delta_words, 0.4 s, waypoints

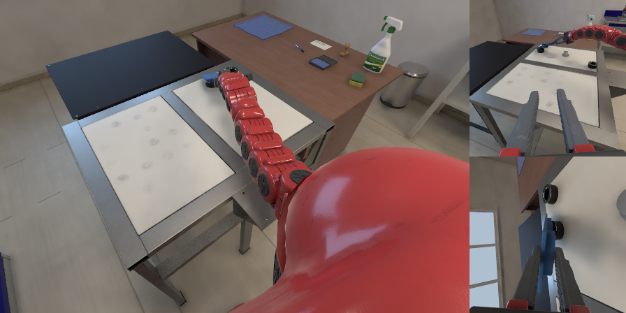R -57 531 853, -21 46 87, 10 89 -44, 20. L -522 363 260, 50 35 79, 86 -9 -51, 27. Camera 666, 0 77 64, 100 0 0

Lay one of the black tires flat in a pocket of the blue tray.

R right 27 up 50 near 109 tipnear 15 tipright 4 close 20 L right 0
